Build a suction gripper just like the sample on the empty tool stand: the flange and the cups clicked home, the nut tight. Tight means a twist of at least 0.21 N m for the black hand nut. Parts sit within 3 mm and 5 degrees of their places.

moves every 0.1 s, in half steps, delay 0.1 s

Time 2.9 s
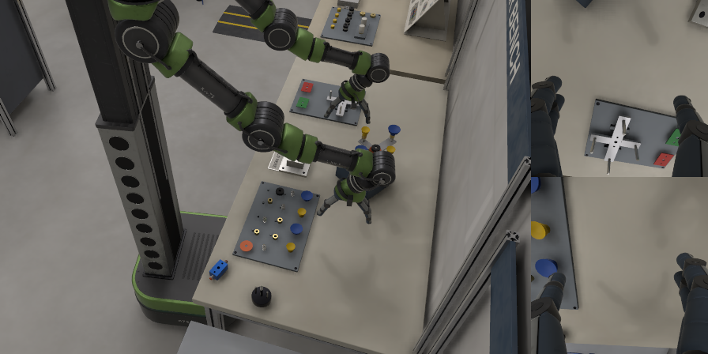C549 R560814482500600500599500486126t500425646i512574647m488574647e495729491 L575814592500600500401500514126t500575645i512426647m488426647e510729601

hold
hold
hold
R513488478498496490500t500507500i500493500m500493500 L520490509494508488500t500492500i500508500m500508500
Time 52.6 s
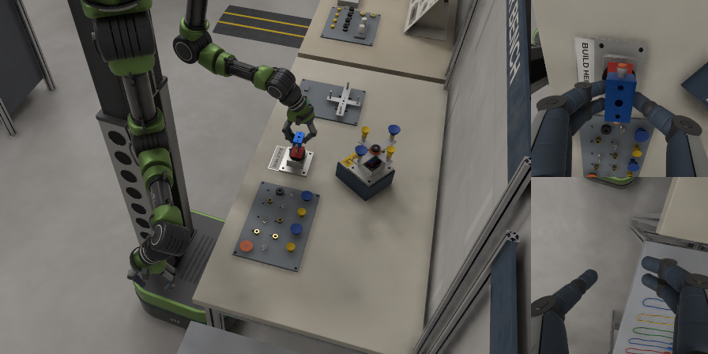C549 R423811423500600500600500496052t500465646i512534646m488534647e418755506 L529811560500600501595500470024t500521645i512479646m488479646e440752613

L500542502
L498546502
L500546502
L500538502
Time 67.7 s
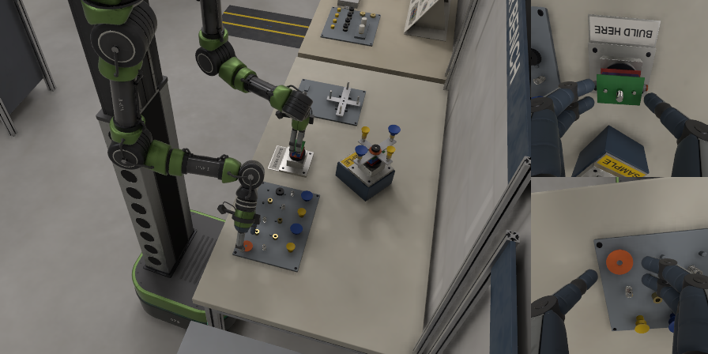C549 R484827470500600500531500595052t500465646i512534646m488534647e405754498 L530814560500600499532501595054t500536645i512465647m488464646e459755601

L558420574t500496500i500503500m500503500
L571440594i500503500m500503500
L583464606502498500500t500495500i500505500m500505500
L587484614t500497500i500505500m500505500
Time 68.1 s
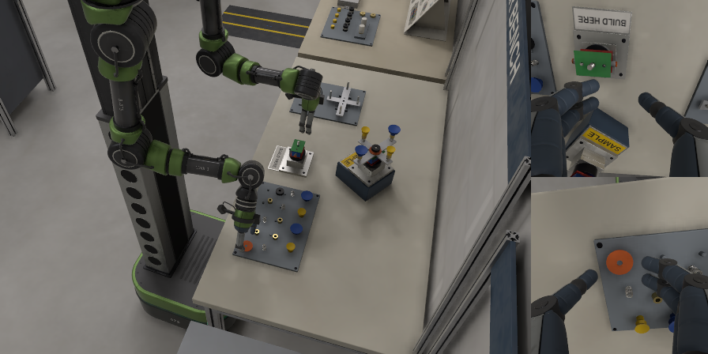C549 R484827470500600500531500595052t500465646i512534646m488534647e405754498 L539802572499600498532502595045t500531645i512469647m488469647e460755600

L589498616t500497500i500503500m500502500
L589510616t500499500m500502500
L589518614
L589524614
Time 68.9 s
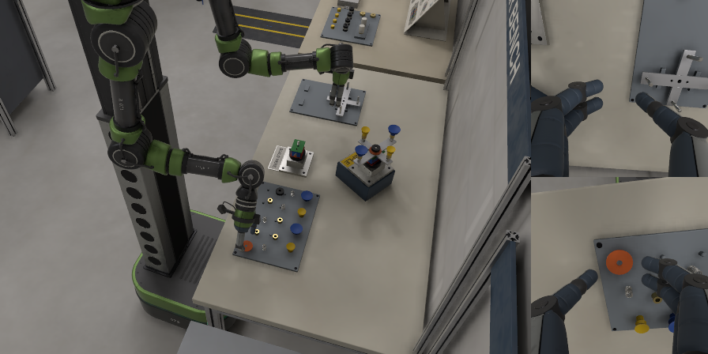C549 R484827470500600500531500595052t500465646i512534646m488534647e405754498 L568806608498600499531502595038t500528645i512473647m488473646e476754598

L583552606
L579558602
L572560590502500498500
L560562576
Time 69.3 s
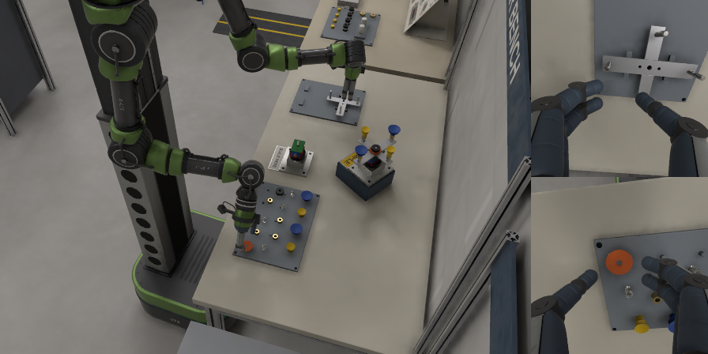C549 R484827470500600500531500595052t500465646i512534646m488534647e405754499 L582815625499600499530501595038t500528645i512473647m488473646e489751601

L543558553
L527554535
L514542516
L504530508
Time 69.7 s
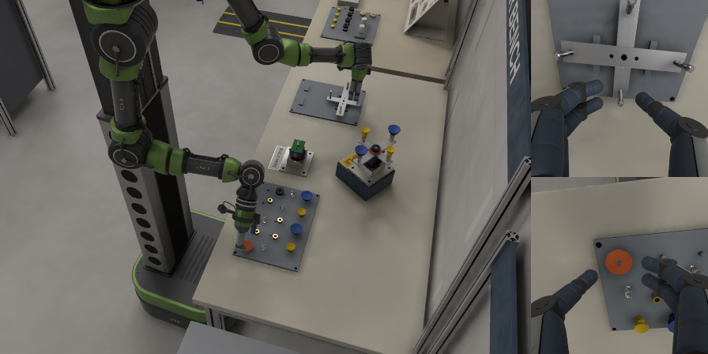C549 R484827470500600500531500595052t500465646i512534646m488534647e405754499 L589824634499600500530501595038t500528645i512473647m488473646e500746605

L500516502
hold
hold
hold
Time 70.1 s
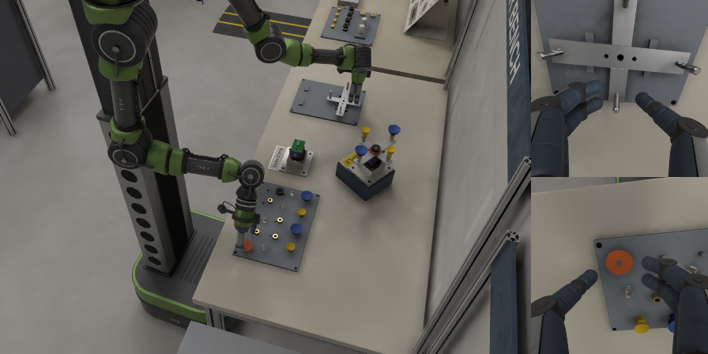C549 R484827470500600500531500595052t500465646i512534646m488534647e405754499 L589827635500600500530500595038t500528645i512473647m488473646e503745605

L498504498
L498512498
L498518498
L498522500
L498524500
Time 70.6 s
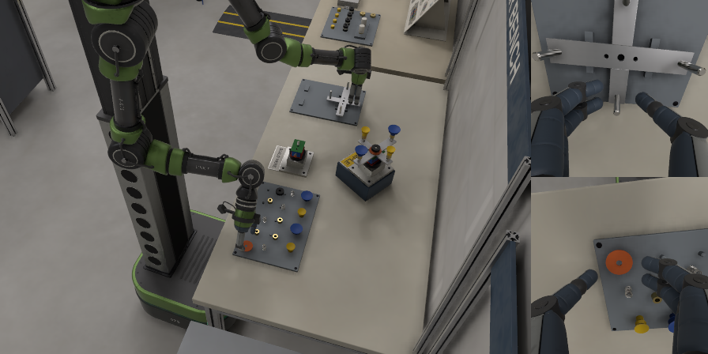C549 R484827470500600500531500595052t500465646i512534646m488534647e405754498 L590829635500600500530500595038t500528645i512473647m488473646e504745605

L496524500
L496522500
L496518500
L498512500
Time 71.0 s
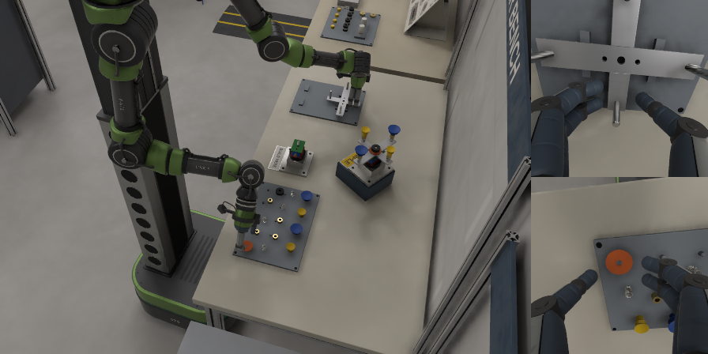C549 R484827470500600500531500595052t500465646i512534646m488534647e405754498 L590833635500600500530500595038t500528645i512473647m488473646e505744606

L498506500
hold
L498500500
hold
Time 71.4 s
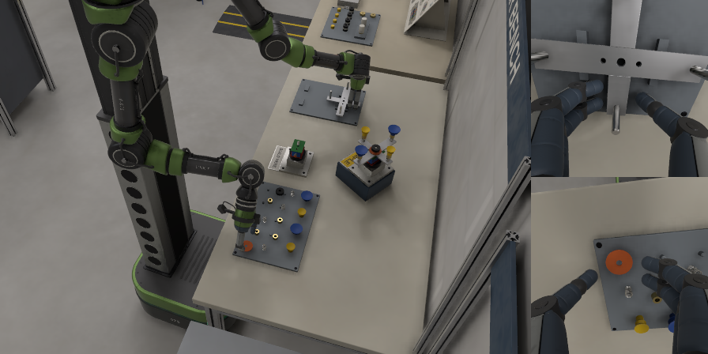C549 R484827470500600500531500595052t500465646i512534646m488534647e405754498 L590835635500600500530500595038t500528645i512473647m488473646e506743606

Lt500496500i500505500m500505500
hold
Lt500496500i500505500m500505500
Lt500496500i500505500m500505500
Lt500496500i500505500m500505500
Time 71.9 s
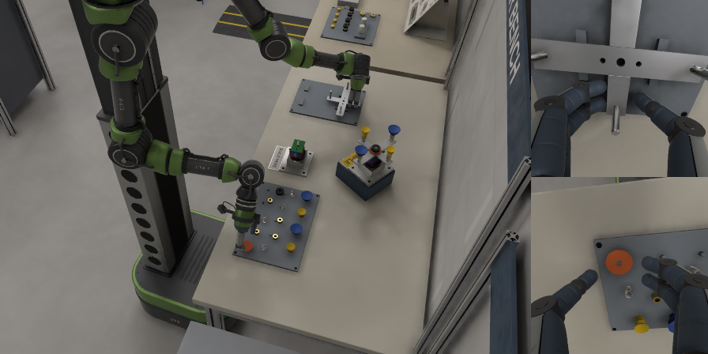C549 R484827470500600500531500595052t500465646i512534646m488534647e405754498 L590835635500600500530500595030t500524645i512477647m488477646e506743606

Lt500496500i500505500m500505500
Lt500496500i500505500m500505500
Lt500501500i500501500m500505500
Lt500494498i500505498m500505498
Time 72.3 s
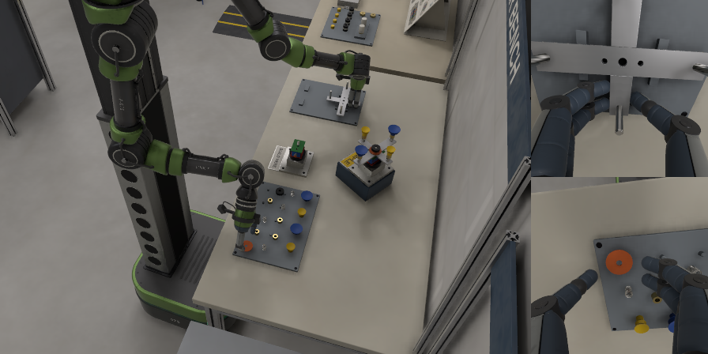C549 R484827470500600500531500595052t500465646i512534646m488534647e405754498 L590835635500600500530500595021t500521646i512482647m488483647e506743606

Lt500481492i500515494m500514494
Lt500469484i500524489m500522489
Lt500468482i500525488m500524488
Li500526488
Lt500470484m500525488
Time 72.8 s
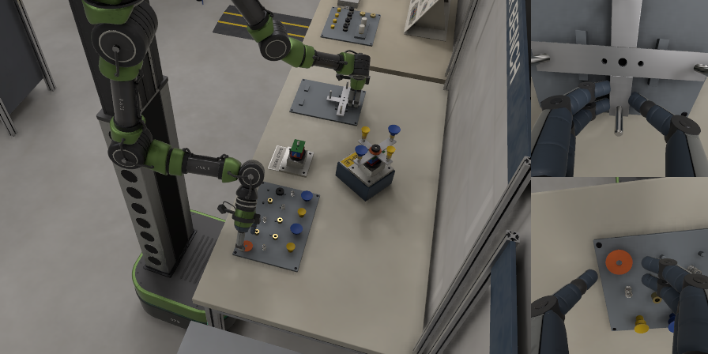C549 R484827470500600500531500595052t500465646i512534646m488534647e405754498 L590835635500600500530500595017t500518644i512483646m488484646e506743606

hold
hold
L496474496
L490450488
L475426463500498500500
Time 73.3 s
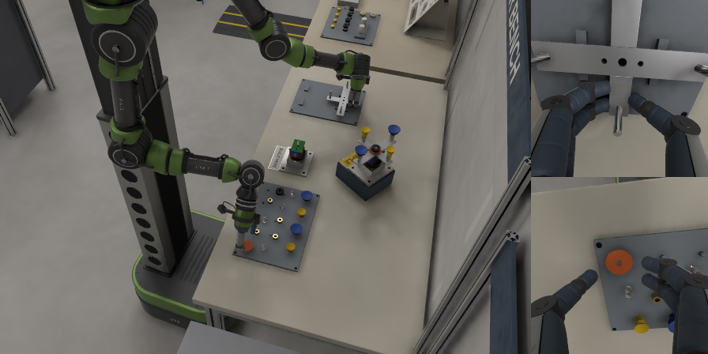C549 R484827470500600500531500595052t500465646i512534646m488534647e405754498 L590835635500600500530500595017t500518644i512483646m488484646e506744606

L456416437
L438420410
L429428394498500502500
L423440386498500504500
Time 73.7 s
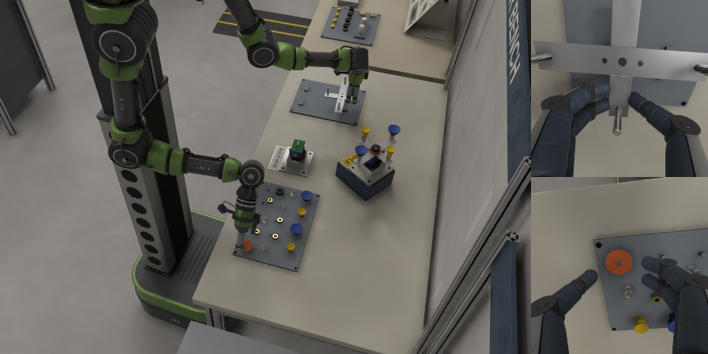C549 R484827470500600500531500595052t500465646i512534646m488534647e405754499 L584823627500600500530500596017t500518644i512483646m488484646e495749602

L421448382
L419456380
L419460380498498504500
L417464380
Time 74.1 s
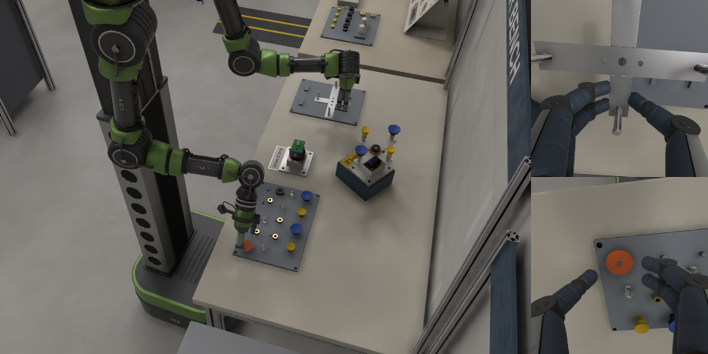C549 R484827470500600500531500595052t500465646i512534646m488534647e405754498 L571813606499600499530501596017t500518644i512483646m488484646e478754597

L417468378498498504500
L415472376498500504500
L417474376498500504500
L417478376496500504500
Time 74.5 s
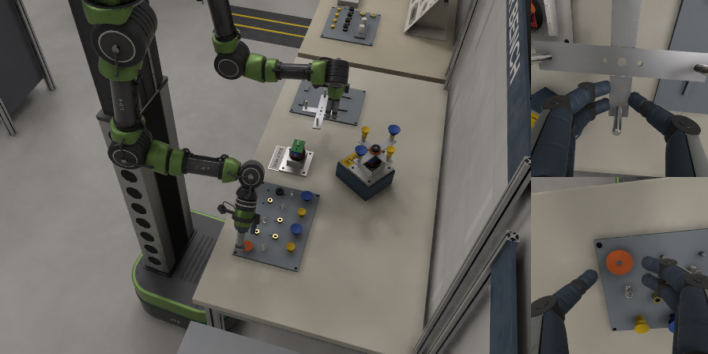C549 R484827470500600500531500595052t500465646i512534646m488534647e405754498 L559809589498600499529501596017t500518644i512483646m488484646e472754596

L419484380
L425492388
L433500400498498504500
L446512421
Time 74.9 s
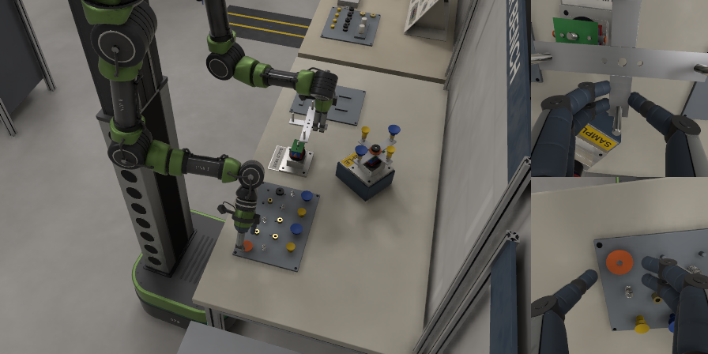C549 R484827470500600500531500595052t500465646i512534646m488534647e405754498 L546806570497600498529503596017t500518644i512483646m488484646e467755596

L460522441
L475524465
L486522482498500502500
L494514494
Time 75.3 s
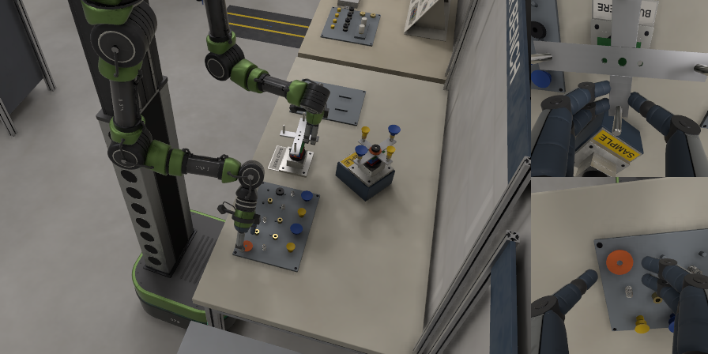C549 R484827470500600500531500595052t500465646i512534646m488534647e405754498 L539809558496600498528503596017t500518644i512483646m488484646e467755595

hold
hold
hold
hold
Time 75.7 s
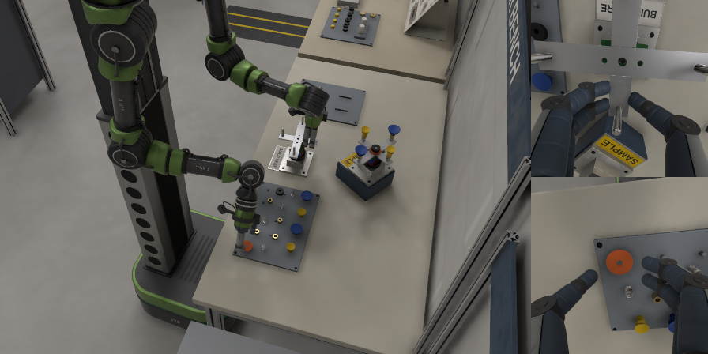C549 R484827470500600500531500595052t500465646i512534646m488534647e405754498 L539810558495600497528504596017t500518644i512483646m488484646e467755594

L500502500500506502500t500471485
L500506498500510504500
L500508498500510504500
L498508498
L498506500
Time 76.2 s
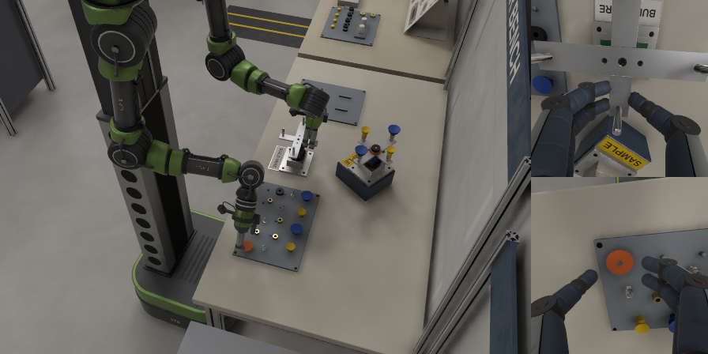C549 R484827470500600500531500595052t500465646i512534646m488534647e405754498 L539811557494600497532505595017t500518644i512483646m488484646e468755594

L498506500
L498506500
L498506500
hold
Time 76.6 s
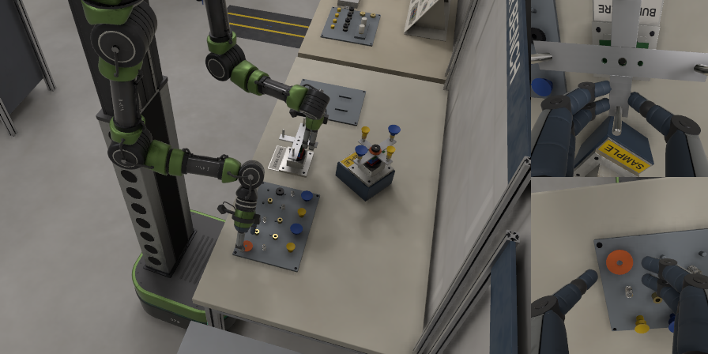C549 R484827470500600500531500595052t500465646i512534646m488534647e405754498 L539812557493600497533505594017t500518644i512483646m488484646e468755594

hold
hold
L498506502
L498512502
L498518502
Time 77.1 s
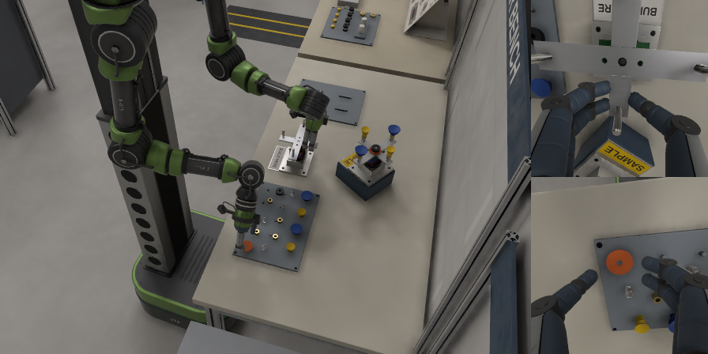C549 R484827470500600500531500595052t500465646i512534646m488534647e405754498 L539814557493600497533505594017t500518644i512483646m488484646e468755594

L498518502
L498516500
L498512500t500478490i500521491m500520491
Lt500492498i500507498m500507498
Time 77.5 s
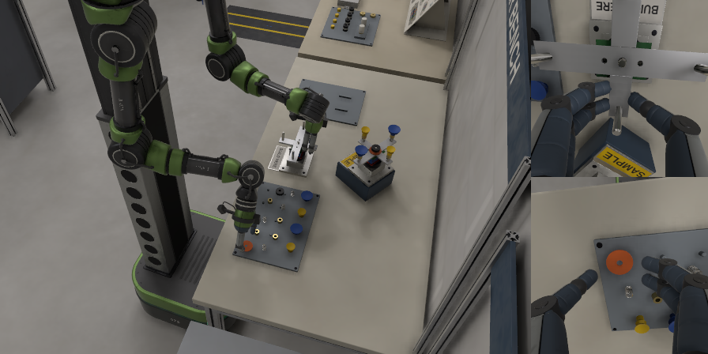C549 R484827470500600500531500595052t500465646i512534646m488534647e405754498 L539816557493600497533505594017t500518644i512483646m488484646e468755594

L498502502t500501500i500499500m500499500
Lt500502500i500498500m500498500
L498500502t500503500i500497500m500497500
Lt500503500i500496500m500496500
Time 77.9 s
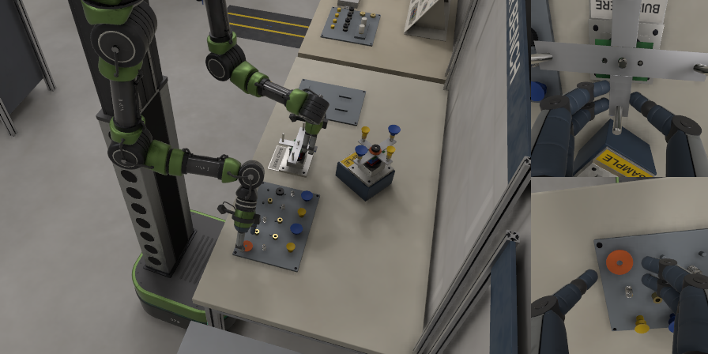C549 R484827470500600500531500595052t500465646i512534646m488534647e405754498 L539817557493600497533505594022t500520644i512481647m488482646e468755594

Lt500507501i500494500m500493500
Lt500505501
hold
hold
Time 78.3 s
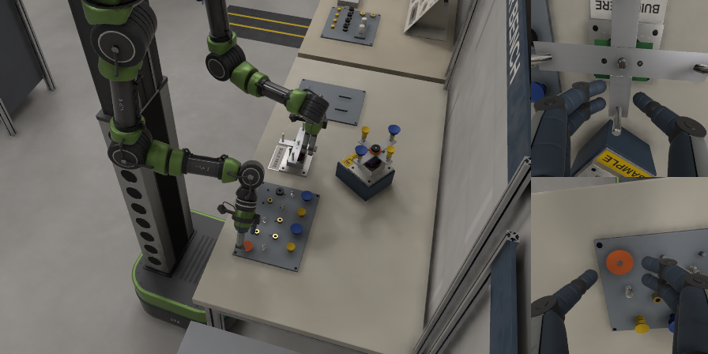C549 R484827470500600500531500595052t500465646i512534646m488534647e405754498 L539817557493600497533505594033t500526645i512476647m488476646e468755594

hold
hold
R498496500 L498478500t500501500
R498494500 L498454500
R498496500 L500424500
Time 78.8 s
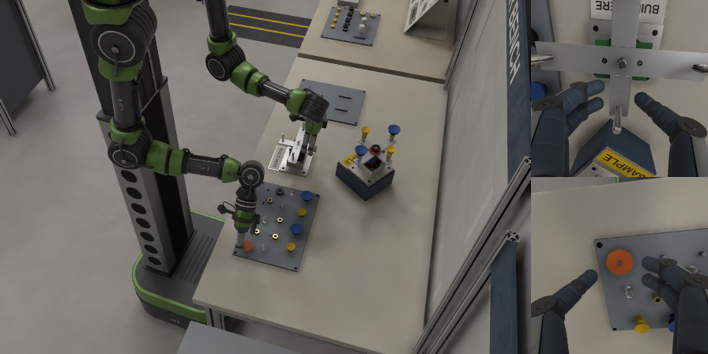C549 R484827470500600500531500595052t500465646i512534646m488534647e405754498 L539816557493600497533505594035t500527645i512474647m488474646e468755594

R498502502 L502404504498500498500
L509398520498494492500
L517404540496486486500
L514428574496476486500
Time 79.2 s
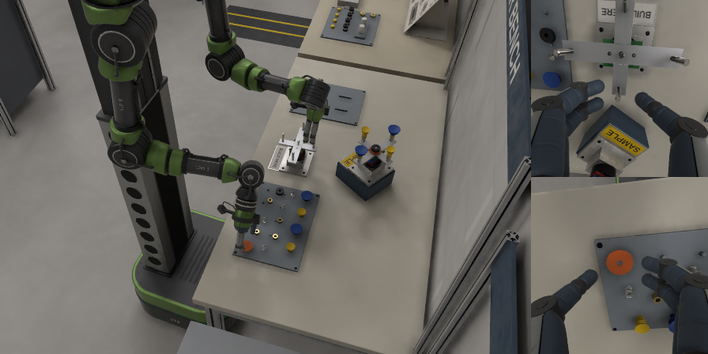C549 R484827470500600500531500595052t500465646i512534646m488534647e405754499 L540802558496600496531505595036t500527645i512474647m488474646e467755594

L505454602498468488500
L493478622500464492500
L482494630502460496500
L474504633502458498500
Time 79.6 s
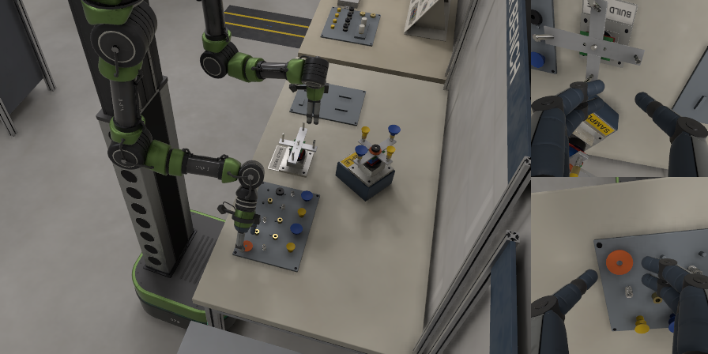C549 R484827470500600500531500595052t500465646i512534646m488534647e405754498 L541794574503600494515505599036t500527645i512474647m488474646e463755598

L468512633504456502500
L462518633504456504500
L458520631504454506500
L456522629504452508500
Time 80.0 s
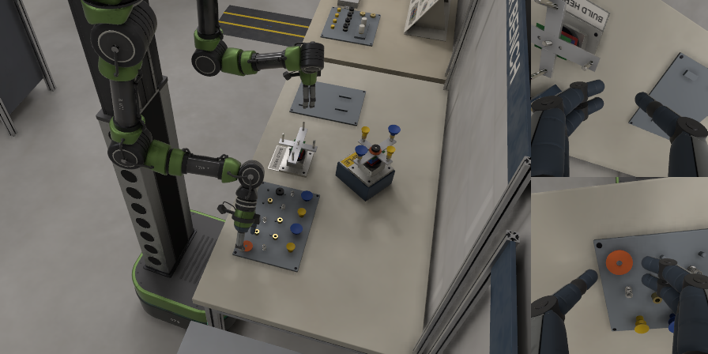C549 R484827470500600500531500595052t500465646i512534646m488534647e405754498 L536796595503600496491504600036t500527645i512474647m488474646e455755601

L455524625504452508500
L459528623504454506500
L465530623504456504500
L471532621504458502500
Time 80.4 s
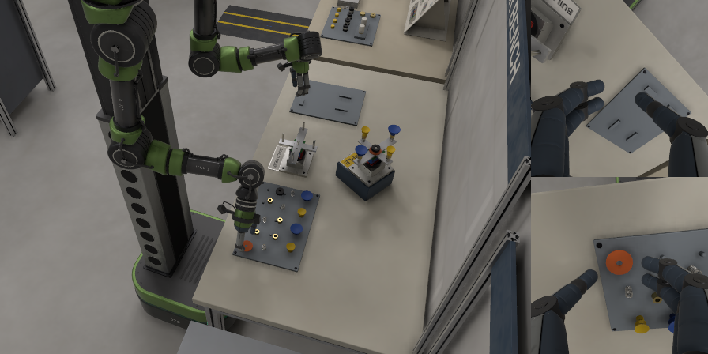C549 R484827470500600500531500595052t500465646i512534646m488534647e405754498 L530800616500600497465502594036t500527645i512474647m488474646e451754599

L477534619504460500500
L479534611504462500500
L481534600504466500500
L486530584504472500500
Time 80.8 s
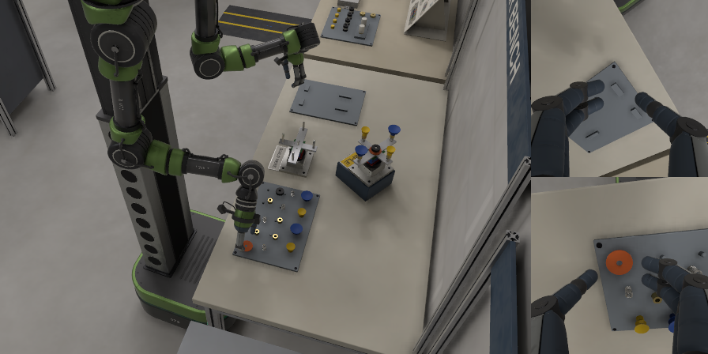C549 R484827470500600500531500595052t500465646i512534646m488534647e405754498 L526806636500600498443501582036t500527645i512474647m488474646e454755596

L488530566504478500500
L493526546504484500500
L493524526
L496516512
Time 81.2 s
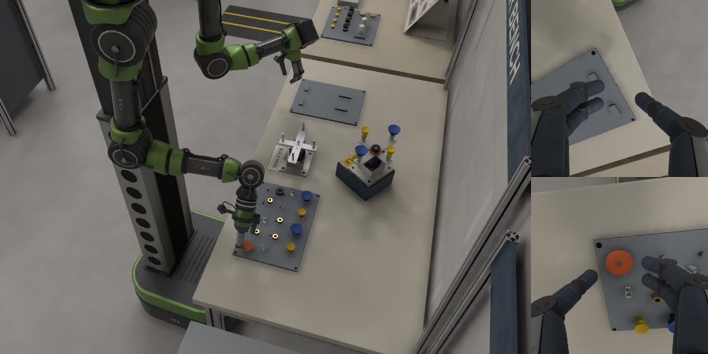C549 R484827470500600500531500595052t500465646i512534646m488534647e405754498 L525810645500600500435500576036t500527645i512474647m488474646e457755597

hold
hold
hold
R498506498502500500500
R496512496504500500500
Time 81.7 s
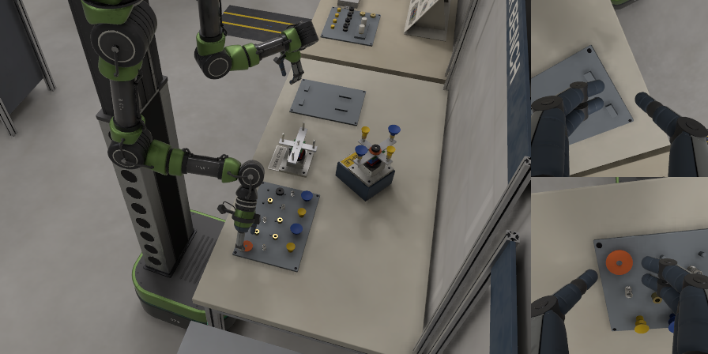C549 R484827470500600500531500595052t500465646i512534646m488534647e405754498 L524812646500600500435500576036t500527645i512474647m488474646e457755597

R496522496
R496526496
R498528498
R498528500
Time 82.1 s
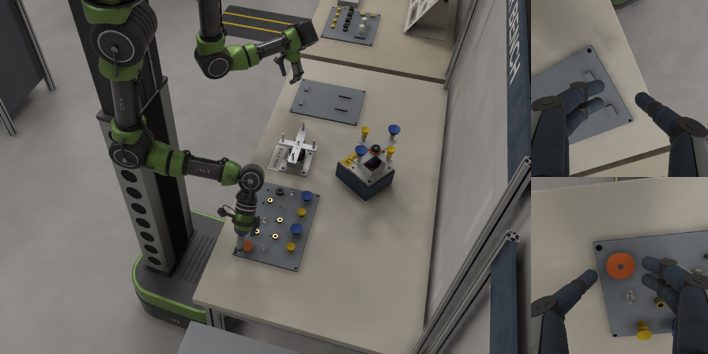C549 R484831469500600502531498595052t500465646i512534646m488534647e406754499 L524812646500600501435500576036t500527645i512474647m488474646e457755597

R498524500
R498520500
R498514500
hold
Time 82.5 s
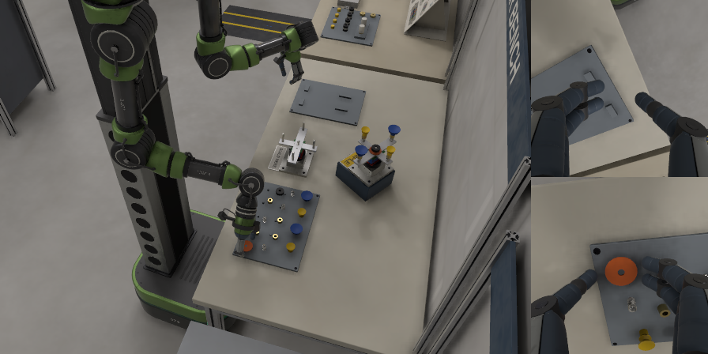C549 R484835469500600502531498595052t500465646i512534646m488534647e407754499 L524812646500600501435500576036t500527645i512474647m488474646e457755597

R498504500
hold
Rt500505500i500496500m500495500
Rt500511500i500489500m500489500
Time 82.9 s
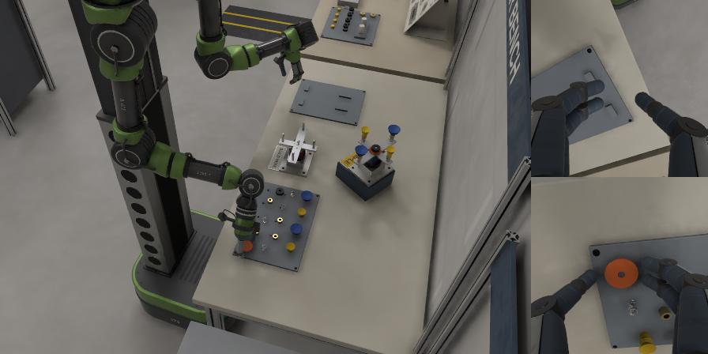C549 R484835469500600502531498595052t500465646i512534646m488534647e407754498 L524812646500600501435500576036t500527645i512474647m488474646e457755597

Rt500504499i500497500m500497499
Rt500503500i500498500m500497500
Rt500501500i500499500m500499500
Rt500506499i500496499m500496499
Rt500503500i500497500m500497500
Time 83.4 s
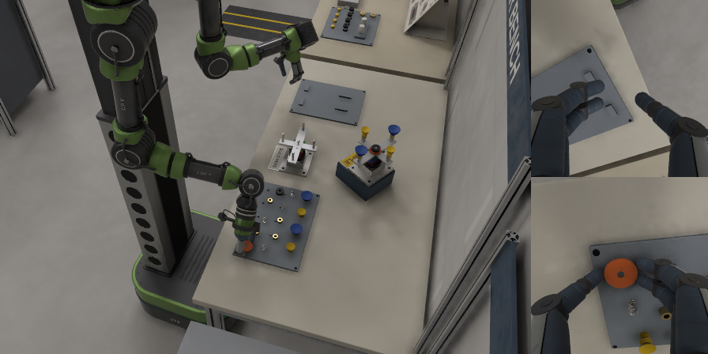C549 R484835469500600502531498595039t500472646i512528647m488527647e407754498 L525812646500600501435500576036t500527645i512474647m488474646e457755597

Rt500501500i500499500m500499500
Rt500503499i500498500m500497500
Rt500507498i500495499m500494499
Rt500509497i500494498m500493498
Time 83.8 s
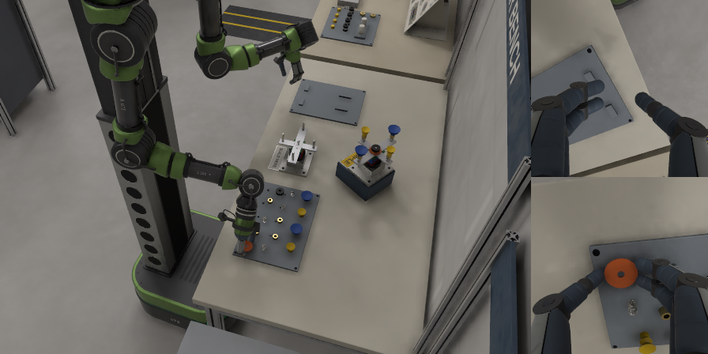C549 R484835469500600502531498595035t500474646i512526646m488526647e407754498 L524812646500600501435500576036t500527645i512474647m488474646e457755597

Rt500508498
Rt500508498i500494499m500493498
hold
hold
R498476504500498500500
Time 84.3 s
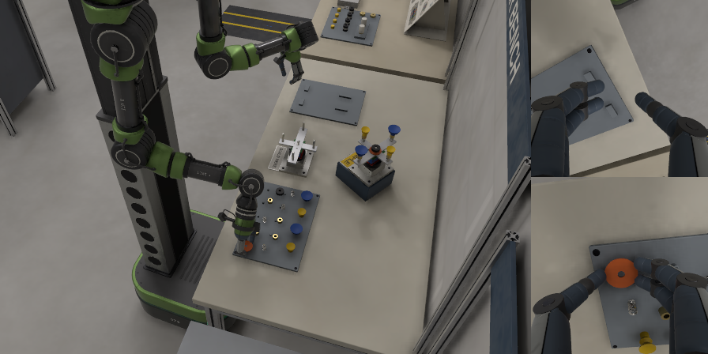C549 R484835469500600502531498595033t500476645i512525646m488525646e407754498 L524812646500600501435500576036t500527645i512474647m488474646e457755597

R502452510500494500500
R513428532500488500500
R526416557500484500500
R540414583500480500500
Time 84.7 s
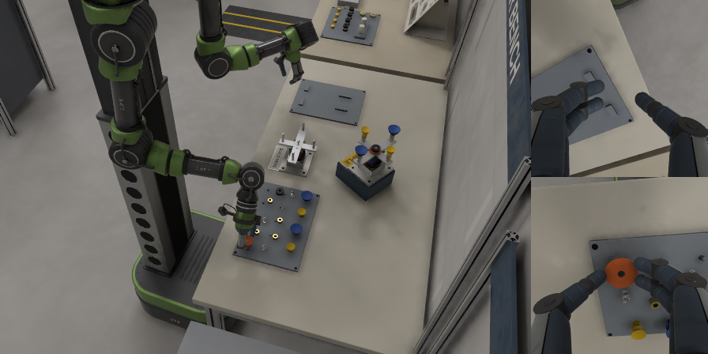C549 R485828472500600502527498596028t500478644i512523646m488523646e406754498 L525812646500600501435499576036t500527645i512474647m488474646e457755597

R547418599502476500500t500505499i500496499m500495499
R551426609502476500500t500494502i500502501m500503502
R549438603502478500500
R534458573
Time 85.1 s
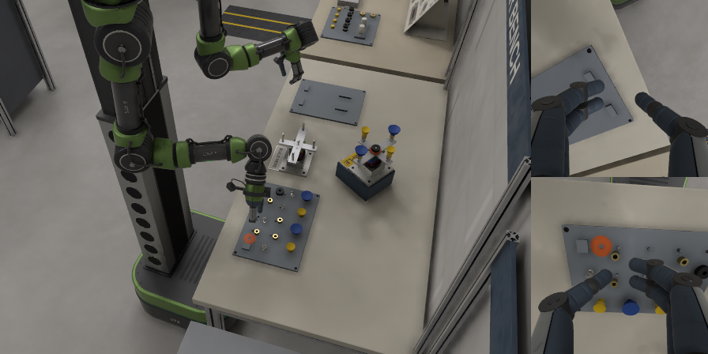C549 R492815487500600502515498599022t500481644i512520646m488520646e408754495 L524812646500600501435499576036t500527645i512474647m488474646e457755597

R517478538502492500500
R504492512
hold
hold
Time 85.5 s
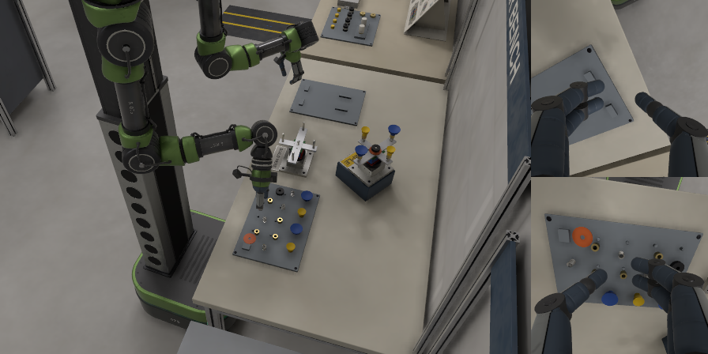C549 R496811494500600502510498599028t500477645i512522646m488522647e413755495 L525812646500600500435500576036t500527645i512474647m488474646e457755597

Ri500501500
Rt500492503i500508503m500508502
Rt500479505i500524505m500521504
Rt500461503i500534503m500537503
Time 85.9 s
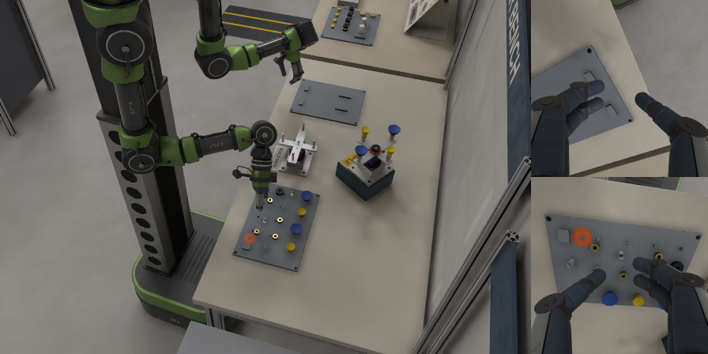C549 R496811494500600502510498599045t500469648i512531649m488530649e413755495 L525812646500600500435500576036t500527645i512474647m488474646e457755597

Rt500460499i500542498m500538500
Ri500531495m500529496
Rt500485496i500519496m500518496
Rt500492497m500510497
